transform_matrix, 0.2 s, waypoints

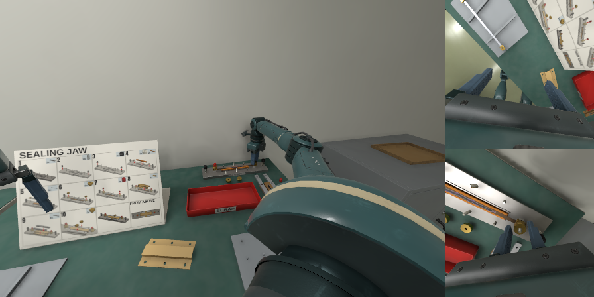R 377 -708 883, -1 0 -100, 3 -100 0, 32. L 478 44 1088, 0 0 -100, 0 -100 0, 110. Base. Head -51 28. Camera 86 -71 1316, 55 -69 -47, -78 -63 0
right matrix: 1.000 0.027 -0.011 0.377 0.027 -1.000 -0.004 -0.708 -0.011 0.004 -1.000 0.883; gripper: 0.032
left matrix: 1.000 0.000 0.000 0.478 0.000 -1.000 0.000 0.044 0.000 0.000 -1.000 1.088; gripper: 0.110
base: 0.000 0.000 0.000
head: -0.895 0.484

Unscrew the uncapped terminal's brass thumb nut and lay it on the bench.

right matrix: 0.615 -0.789 -0.008 0.378 -0.789 -0.615 -0.002 -0.709 -0.004 0.008 -1.000 0.883
left matrix: 1.000 0.000 0.000 0.479 0.000 -1.000 0.000 0.043 0.000 0.000 -1.000 1.088
